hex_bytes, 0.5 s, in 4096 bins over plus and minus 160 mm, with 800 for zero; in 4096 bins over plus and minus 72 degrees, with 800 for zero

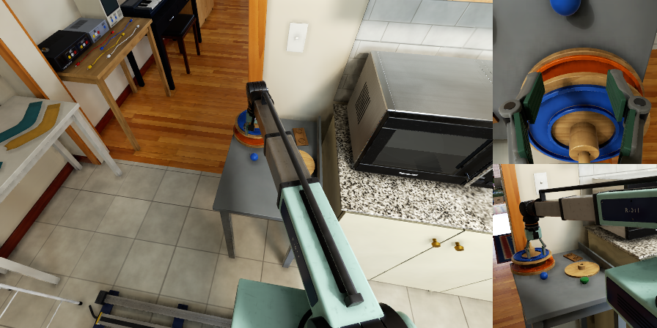R 39 786 768, 0 100 0, -99 0 17, 64. Camera 895, 0 80 60, 100 0 0

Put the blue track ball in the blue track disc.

A517A29C5800800800569
